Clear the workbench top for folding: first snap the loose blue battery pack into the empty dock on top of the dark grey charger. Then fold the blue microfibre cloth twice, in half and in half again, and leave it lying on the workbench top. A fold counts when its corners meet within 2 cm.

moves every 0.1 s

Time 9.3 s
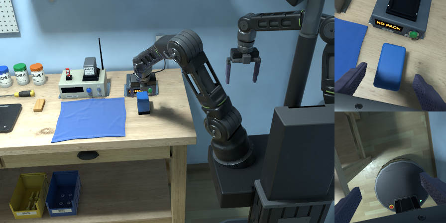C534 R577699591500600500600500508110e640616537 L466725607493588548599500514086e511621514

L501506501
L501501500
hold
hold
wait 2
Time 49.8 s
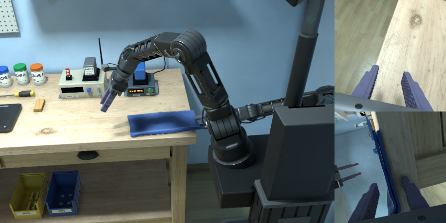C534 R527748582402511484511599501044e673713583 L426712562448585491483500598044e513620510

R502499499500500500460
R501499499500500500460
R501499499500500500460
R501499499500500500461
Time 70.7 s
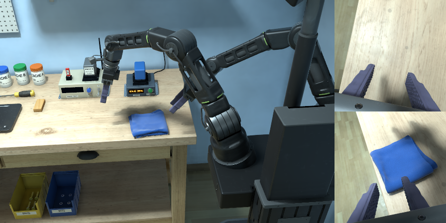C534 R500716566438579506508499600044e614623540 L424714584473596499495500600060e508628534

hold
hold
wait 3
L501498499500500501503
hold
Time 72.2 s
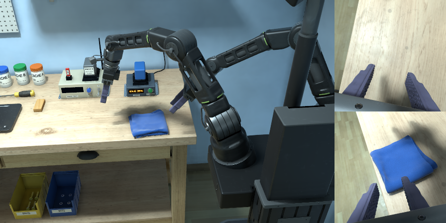C534 R500716566438579506508499600044e614623540 L424714584472596499495500600059e508628534

done
